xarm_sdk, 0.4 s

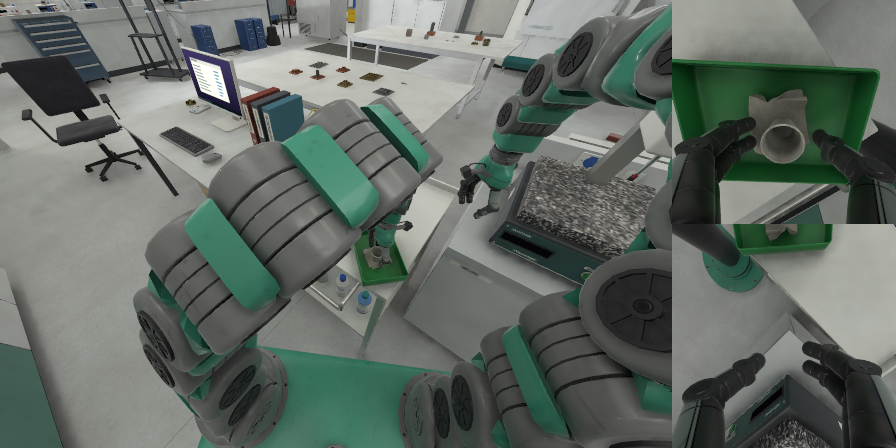R 511 -308 212, 0 0 -100, 97 26 0, 40, tips 0 -29 145, 12 28 146, -12 28 147. L 443 -76 41, 0 0 -100, -97 -26 0, 61, tips 0 40 146, 12 -38 147, -12 -38 147. Camera 28 9 639, 66 8 -75, 12 -99 0
right.set_servo_cartesian([510.7, -307.7, 212.1, -179.8, 0.0, 105.0])
right.set_gripper_position(268)
right.move_thumb(0.0, -29.0, 145.3)
right.move_index(11.5, 27.7, 146.5)
right.move_middle(-11.5, 27.9, 146.6)
left.set_servo_cartesian([443.4, -75.9, 41.2, 179.9, -0.2, -75.0])
left.set_gripper_position(411)
left.move_thumb(0.0, 39.7, 145.8)
left.move_index(11.5, -38.3, 146.8)
left.move_middle(-11.5, -38.4, 147.0)

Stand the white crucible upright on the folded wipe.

right.set_gripper_position(267)
right.move_index(11.5, 27.8, 146.5)
right.move_middle(-11.5, 28.6, 146.8)
left.set_servo_cartesian([443.4, -76.0, 57.6, 179.9, -0.2, -75.0])
left.set_gripper_position(419)
left.move_thumb(0.0, 40.4, 145.8)
left.move_index(11.5, -39.2, 146.8)
